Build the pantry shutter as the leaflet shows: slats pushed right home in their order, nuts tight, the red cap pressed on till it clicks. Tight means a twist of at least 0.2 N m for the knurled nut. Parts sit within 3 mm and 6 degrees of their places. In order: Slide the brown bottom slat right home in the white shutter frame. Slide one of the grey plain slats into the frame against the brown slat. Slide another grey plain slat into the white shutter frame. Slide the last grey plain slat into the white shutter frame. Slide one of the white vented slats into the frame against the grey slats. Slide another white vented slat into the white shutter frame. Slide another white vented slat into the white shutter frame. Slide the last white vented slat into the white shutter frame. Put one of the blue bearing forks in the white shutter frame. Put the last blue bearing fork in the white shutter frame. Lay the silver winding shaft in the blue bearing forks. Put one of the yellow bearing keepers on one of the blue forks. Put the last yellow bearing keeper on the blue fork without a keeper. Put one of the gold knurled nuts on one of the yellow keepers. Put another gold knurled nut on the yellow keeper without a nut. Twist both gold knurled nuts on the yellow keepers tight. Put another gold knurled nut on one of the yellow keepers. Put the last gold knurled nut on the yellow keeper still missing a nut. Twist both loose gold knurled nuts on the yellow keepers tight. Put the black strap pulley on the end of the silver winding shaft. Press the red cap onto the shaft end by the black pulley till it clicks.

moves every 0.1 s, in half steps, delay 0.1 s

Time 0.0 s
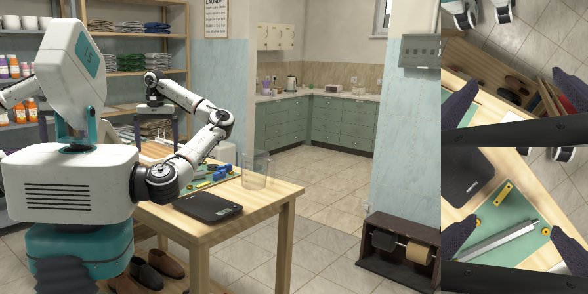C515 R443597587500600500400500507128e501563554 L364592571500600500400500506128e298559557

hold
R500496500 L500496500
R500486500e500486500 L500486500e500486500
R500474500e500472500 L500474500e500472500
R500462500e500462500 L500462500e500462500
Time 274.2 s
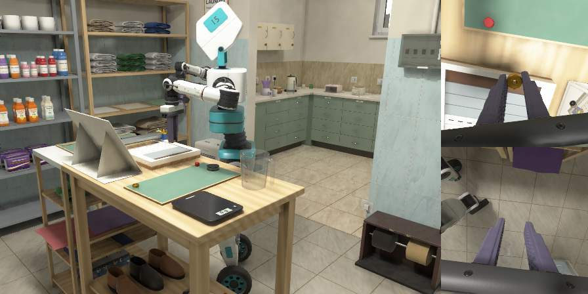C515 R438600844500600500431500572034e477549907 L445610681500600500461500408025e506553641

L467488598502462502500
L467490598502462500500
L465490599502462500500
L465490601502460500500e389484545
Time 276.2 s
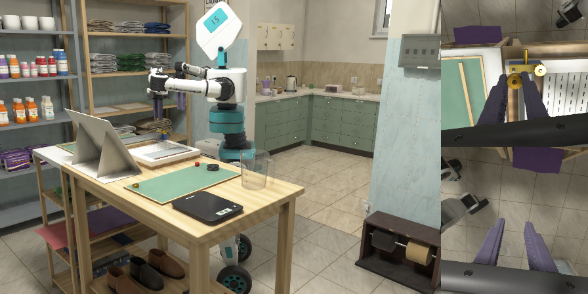C515 R438600844500600500430500572034e477549907 L412604779500600500578500438023e427544706

hold
L498500500
hold
hold
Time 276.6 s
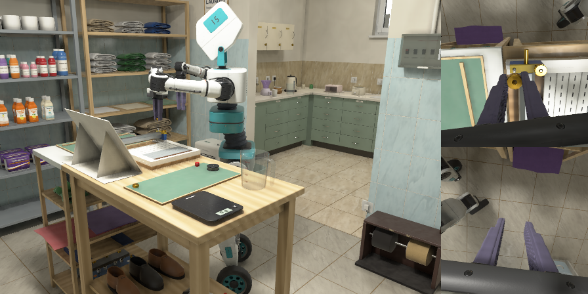C515 R438600844500600500430500572034e477549907 L412604779500600500578500438023e427544706

hold
L500514498
L500530498
L500544498
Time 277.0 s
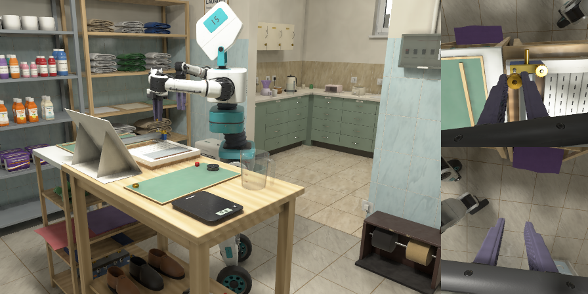C515 R438600844500600500431500572034e477549907 L412606779500600500578500437023e427545706

L500550498
L498544500
L500530500
L500514500
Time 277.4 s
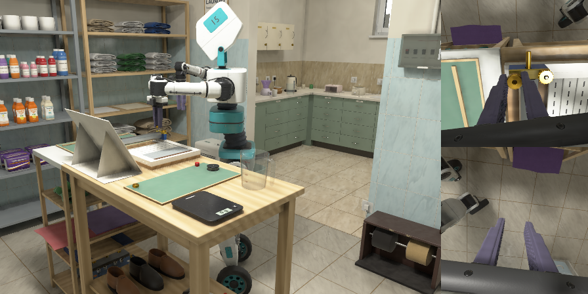C515 R438600844500600500431500572034e477549907 L411616779500600500578500438023e427550705

hold
L500500500
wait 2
L500506500
L500510500
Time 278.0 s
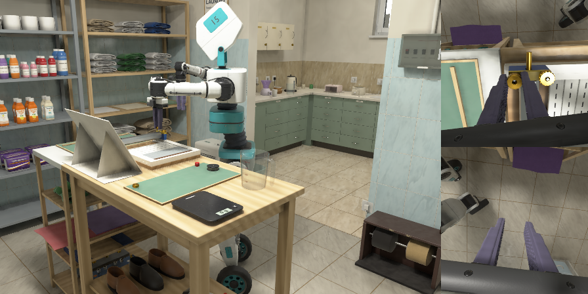C515 R438600844500600500431500572034e477549907 L412618779500600500578500437023e427552705

L500508500
L500504500500506500500
L500502500500542500500e500494500
L500504500500580500515
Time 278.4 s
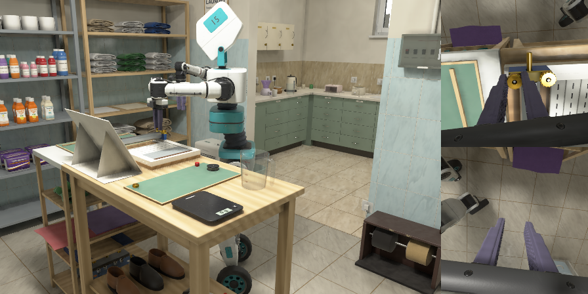C515 R438600844500600500431500572034e477549907 L412618779500600500574500433023e427552705

L500504500500598500511
L500504500500594500500
L500504500500560500500
hold
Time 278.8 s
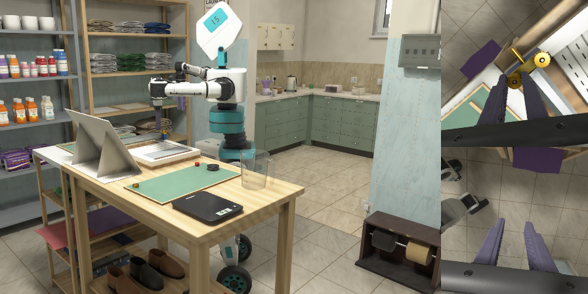C515 R438600844500600500430500572034e477549907 L412619779500600500514500401034e427552705

hold
L500498500
hold
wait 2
L500486500
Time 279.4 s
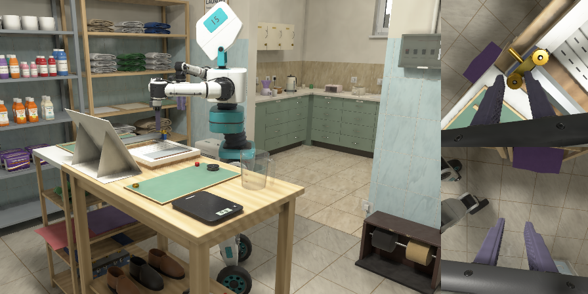C515 R438600844500600500431500572034e477549907 L412619779500600500513500401034e427552705

L500470498
L505464487500494500500
L509464473500486500500e507474473
L516466446500478500500
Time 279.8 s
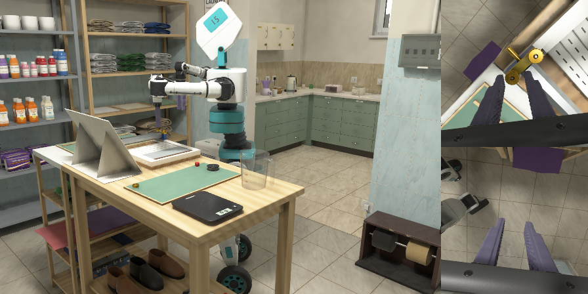C515 R438600844500600500431500572034e477549907 L412613777500600501517501401034e427550704

L523468421500472500500
L527476404500466500500
L528482396500464498500
L526488392500464498500
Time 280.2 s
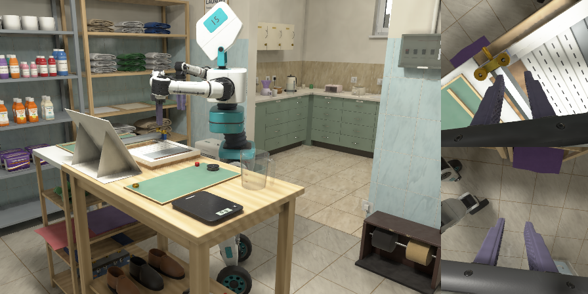C515 R438600844500600500430500572034e477549907 L417607759499600501538501408034e432546688

L523492391498464498504
L523496389498464498500e570498407
L523500387500464498500
L521502387500464498500
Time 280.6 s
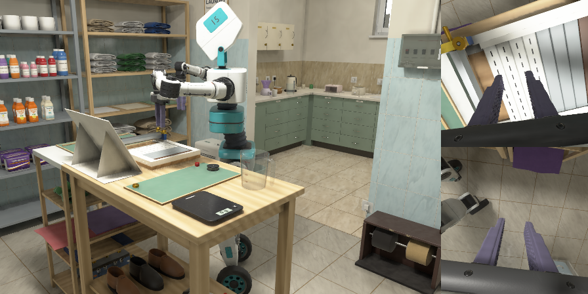C515 R438600844500600499431500572034e477549907 L422605735499600501562501421038e445547667

L519504389498464498500
L515506389498464498500
L513508388498464498500
L511508388498464500500
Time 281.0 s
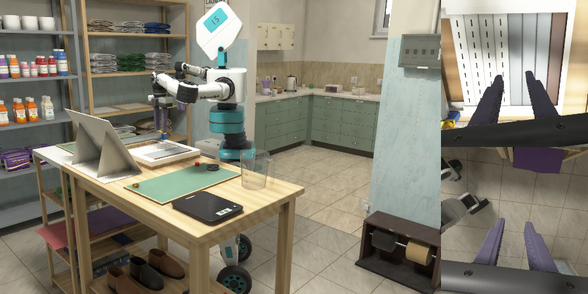C515 R438600844500600500431500572034e477549907 L427606708500600501583501444038e471550648

L509510388498464500500
L505512389500464500500
L503514389500466500500
L501516387498466498500
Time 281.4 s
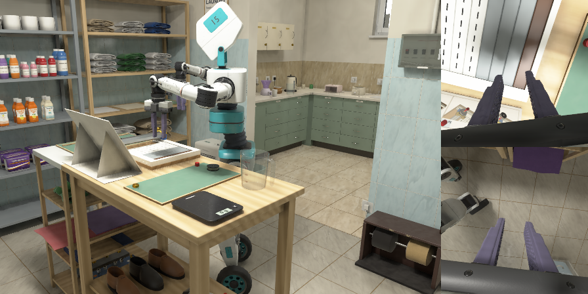C515 R438600844500600500431500572034e477549907 L428609683499600501595501468038e491553642

L499518389498464498500
L495520390498464500500
L491522390498464500500
L489524391498464500500
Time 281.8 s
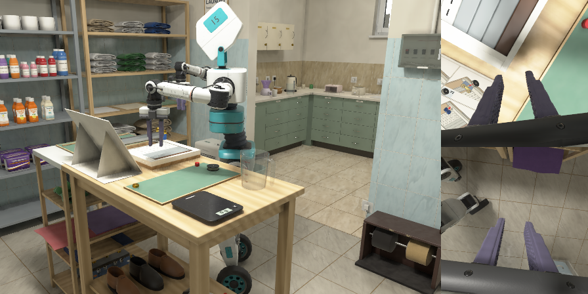C515 R438600844500600500431500572034e477549907 L428612662500600501600500492038e499553641

L485524391498464500500
L483526391498464500500
L479526394498464502500
L478528394498464502500
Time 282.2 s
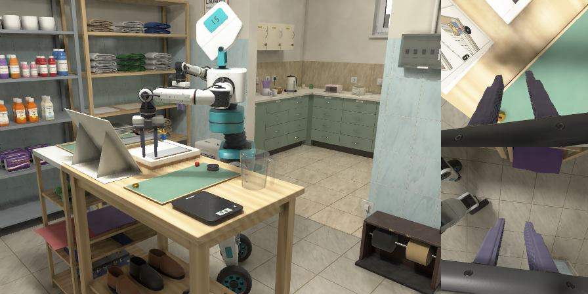C515 R438600844500600500431500572034e477549907 L424619635500600501597500523038e499553641

L474530396498466500500
L472530403498468500500
L473528410496470500500
L477522428496474500500
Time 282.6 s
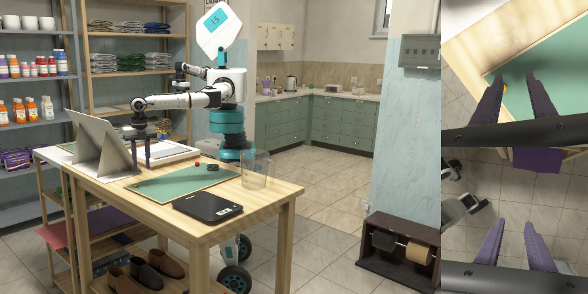C515 R438600844500600500430500572034e477549907 L420624615500600501590499544038e491554641

L482516448496482502500e459498509
L489508473498490502500
hold
hold
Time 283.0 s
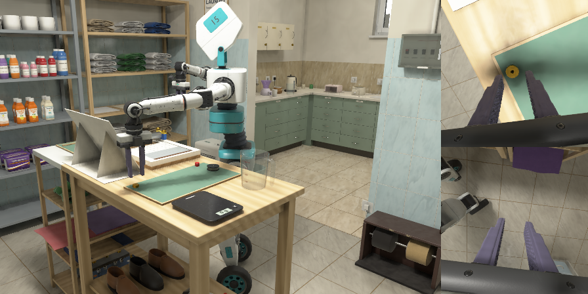C515 R438600844500600500431500572034e477549907 L417627606500600500584500554038e482554643

hold
hold
hold
L496510498
L494524497500502500500
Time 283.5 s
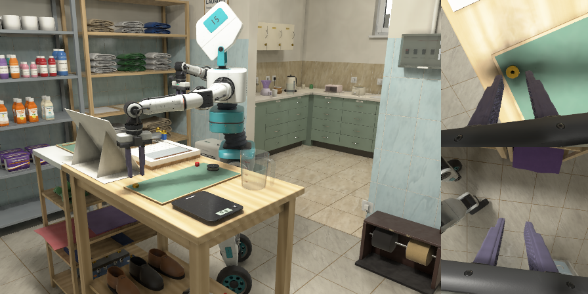C515 R438600844500600500431500572034e477549907 L417627606499600500584501554038e483554643

L496540498
L498548500
L500542500
L500530500
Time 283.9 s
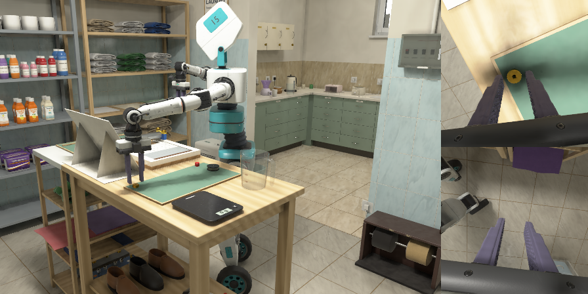C515 R438600844500600500430500572034e477549907 L416636606500600500584500554038e480556644

L500516500
hold
hold
L500500500500500500479
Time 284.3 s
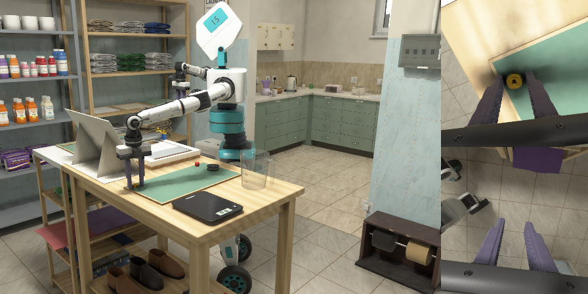C515 R438600844500600500431500572034e477549907 L416639606500600500584501554038e479557644

hold
hold
hold
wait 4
R497500492500494500500 L500484500500500500490
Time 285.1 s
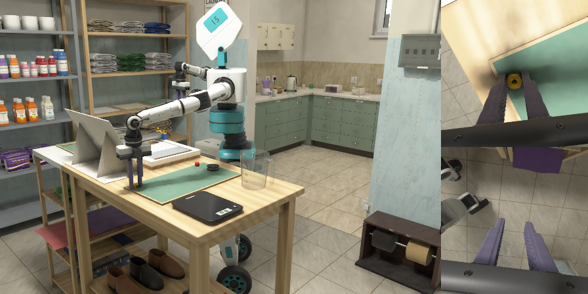C515 R438600844500600500431500572034e477549907 L416639606500600500584500554024e479557644

R494502483500486500500 L500464500
R489502475500476500500 L499442506
R486502469500470500500 L500424516500498498500
R486504463500466500500 L498414532
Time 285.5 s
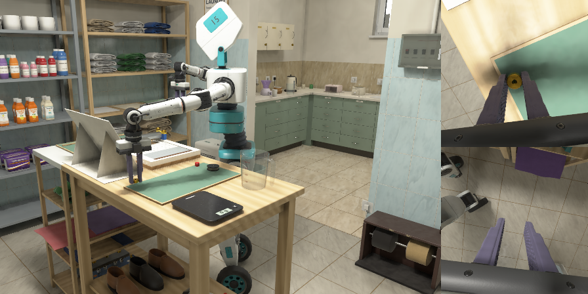C515 R436601840500600500421500562034e471549904 L416630607499600500584501554024e482554643

R485504459500464500504 L496412551500496500500
R483504460500464500500 L492420569
R483504460500464500500e464494472 L489430582
R483504460498462500500 L486444590502496498500
